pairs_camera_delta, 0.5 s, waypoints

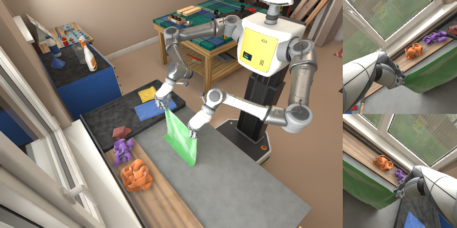R -37 -36 1154, 5 71 71, -80 45 -39, 0, tips 17 44 136, 26 53 135, 6 51 136, -11 52 131. L 116 104 1002, 5 70 71, 80 -45 39, 0, tips 17 -43 135, 26 -54 136, 7 -54 136, -11 -51 132. Base. Camera 1061, -7 -69 -72

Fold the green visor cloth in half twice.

R: position x=+42 y=-2 z=+41 rotation rx=-1.0 ry=-0.9 rz=+1.0 thumb thumb_x=+3 thumb_y=+25 thumb_z=-10 index index_x=-4 index_y=-12 index_z=-5 middle middle_x=+0 middle_y=-6 middle_z=-3 | L: position x=+42 y=-2 z=+41 rotation rx=-0.9 ry=-1.0 rz=+1.0 thumb thumb_x=+3 thumb_y=-24 thumb_z=-9 index index_x=-5 index_y=+14 index_z=-6 middle middle_x=-1 middle_y=+7 middle_z=-4 | base forward=+0 left=+0 turn_left=+0.0
